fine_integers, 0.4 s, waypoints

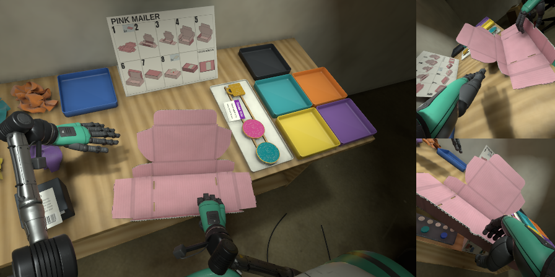R 362 -59 832, 24 -5 -97, 94 -23 24, 46, tips 15 16 125, 21 77 125, 4 77 125, -13 78 122, -27 80 109. L 632 238 912, 0 0 -100, -17 99 0, 28, tips 55 -104 74, 27 -141 100, 4 -153 102, -17 -145 97, -40 -122 86. Base. Camera 182 103 1654, 45 -29 -84, -35 -93 13
36175,-5921,83239,23105,18202,2270,4643,1513,1599,12457,2104,7736,12544,370,7747,12524,-1271,7808,12183,-2705,7983,10905,63220,23782,91199,2639,-31270,44,2826,5507,-10384,7414,2659,-14072,10049,399,-15346,10176,-1746,-14534,9731,-3982,-12243,8551,0,0,0

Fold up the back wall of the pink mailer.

36184,-5911,83398,23103,18199,2276,3066,1522,2381,12460,2101,6818,12544,372,6866,12525,-1270,6789,12187,-2706,7062,10905,57224,24695,90277,2425,-31324,100,2973,5482,-10386,7432,2638,-14408,9609,394,-15295,10208,-1731,-14433,9812,-3982,-12252,8541,-1,-37,1
